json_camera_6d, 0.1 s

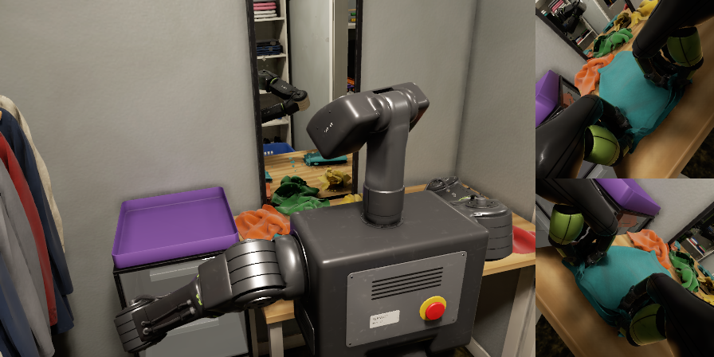R 144 311 1188, -2 86 50, -55 -43 72, 1, tips 17 42 122, 21 56 124, 4 58 124, -12 56 121, -28 58 109. L 27 328 1166, 8 85 52, -11 53 -84, 0, tips 18 -46 120, 22 -61 125, 4 -60 125, -13 -55 122, -28 -57 110. Base. Camera 1580, -6 -92 -40
{"right": {"position": [0.144, 0.311, 1.188], "rotation": [-0.835, 0.263, -0.483, -0.550, -0.429, 0.717], "gripper": 0.001, "thumb": [0.017, 0.042, 0.122], "index": [0.021, 0.056, 0.124], "middle": [0.004, 0.058, 0.124], "ring": [-0.012, 0.056, 0.121], "little": [-0.028, 0.058, 0.109]}, "left": {"position": [0.027, 0.328, 1.166], "rotation": [0.990, -0.007, -0.139, -0.114, 0.529, -0.841], "gripper": 0.000, "thumb": [0.018, -0.046, 0.120], "index": [0.022, -0.061, 0.125], "middle": [0.004, -0.060, 0.125], "ring": [-0.013, -0.055, 0.122], "little": [-0.028, -0.057, 0.110]}, "base": [0.000, 0.000, 0.000]}

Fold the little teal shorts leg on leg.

{"right": {"position": [0.145, 0.314, 1.189], "rotation": [-0.835, 0.263, -0.483, -0.549, -0.424, 0.720], "gripper": 0.000, "thumb": [0.016, 0.049, 0.119], "index": [0.021, 0.052, 0.123], "middle": [0.005, 0.057, 0.124], "ring": [-0.013, 0.055, 0.121], "little": [-0.028, 0.057, 0.109]}, "left": {"position": [0.027, 0.330, 1.167], "rotation": [0.990, -0.008, -0.138, -0.114, 0.523, -0.845], "gripper": 0.000, "thumb": [0.019, -0.068, 0.109], "index": [0.020, -0.042, 0.118], "middle": [0.005, -0.050, 0.121], "ring": [-0.013, -0.055, 0.122], "little": [-0.028, -0.056, 0.110]}, "base": [0.000, 0.000, 0.000]}
